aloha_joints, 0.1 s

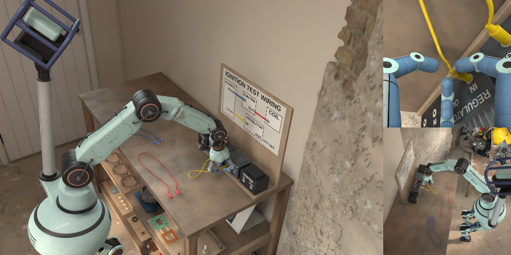R joints 15 38 81 6 44 -19, 585 -150 38, 16 0 -99, 99 0 16, 26, tips 0 -21 133, 18 10 132, -18 10 132. Torso joints 244. Base. Camera -294 -1181 1258, 46 67 -59, 83 -56 1
[0.259, 0.660, 1.409, 0.113, 0.760, -0.330, 0.18, 0.000, -0.021, 0.133, 0.018, 0.010, 0.132, -0.018, 0.010, 0.132, 0.244, 0.000, 0.000, 0.000]

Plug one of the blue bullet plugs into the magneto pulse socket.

[0.260, 0.641, 1.420, 0.112, 0.769, -0.329, 0.18, 0.000, -0.021, 0.133, 0.018, 0.010, 0.133, -0.018, 0.010, 0.133, 0.244, 0.000, 0.000, 0.000]
